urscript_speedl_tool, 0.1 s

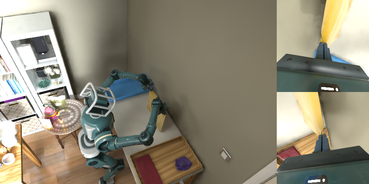R 286 1325 985, 44 88 17, 82 -47 32, 2. L 179 1326 1261, 44 88 17, -82 47 -32, 2. Base. Camera 2451, 3 73 68, 100 -4 0

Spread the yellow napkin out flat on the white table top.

speedl(in_tool([0.000, 0.000, 0.000, 0.00, 0.00, 0.00]), a=5) # right
rq_move(255) # right
speedl(in_tool([0.000, 0.000, 0.000, 0.00, 0.00, 0.00]), a=5) # left
rq_move(254) # left
set_base([0.000, 0.000, 0.00])
